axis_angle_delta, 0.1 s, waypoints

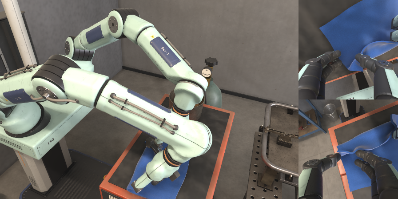R 633 -211 42, -44 -1 -90, 35 92 -18, 41, tips 0 -33 177, 15 31 178, -15 30 178. L 625 -33 43, -25 -2 -97, -31 -95 10, 40, tips 0 32 176, 15 -30 178, -15 -31 178. Camera 827 -612 701, -34 73 -59, 91 42 0

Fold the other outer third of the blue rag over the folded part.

right position: 1.7 0.0 0.8; rotation: 0.08 -1.00 0.01 0.6; thumb: 0.0 -0.1 0.0; index: 0.0 0.0 0.0; middle: 0.0 0.1 0.0
left position: 1.6 0.3 0.8; rotation: -0.03 -1.00 -0.02 0.8; gripper: 4.0; thumb: 0.0 0.0 0.0; index: 0.0 0.0 0.0; middle: 0.0 0.0 0.0
